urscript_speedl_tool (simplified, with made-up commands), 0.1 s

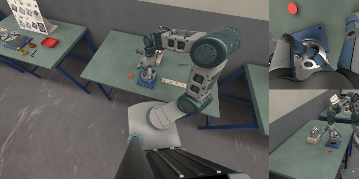R 93 583 442, 0 100 0, 99 0 16, 5, tips 0 -11 127, 110 0 149, 0 12 127, -111 0 148. Base. Camera 685, 0 91 42, 100 0 0

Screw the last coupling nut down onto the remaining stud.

speedl(in_tool([0.000, -0.003, -0.010, 0.00, 0.00, 0.45]), a=5)
rq_move(253)
set_thumb([0.000, 0.000, 0.000])
set_index([0.000, 0.000, 0.000])
set_middle([0.000, 0.000, 0.000])
set_ring([0.000, 0.000, 0.000])
set_base([0.000, 0.000, 0.00])
